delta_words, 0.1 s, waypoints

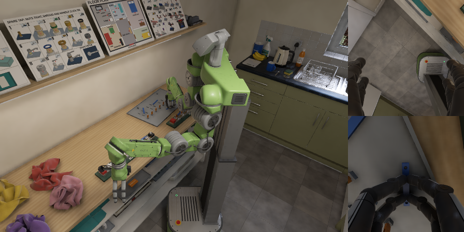R 26 1185 1707, 0 100 0, 54 0 -84, 0, tips 18 -5 145, 18 8 145, -18 8 146, -18 -7 146. L -197 922 663, 0 100 0, -4 0 100, 126, tips 18 74 147, 18 -74 147, -18 -74 147, -18 74 147. Base. Camera 2068, 3 60 80, 100 -5 0

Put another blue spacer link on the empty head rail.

R left 2 up 22 near 3 tipaway 0 open 1t500509496i500484492m500484492r500516492 L away 1 B500500500
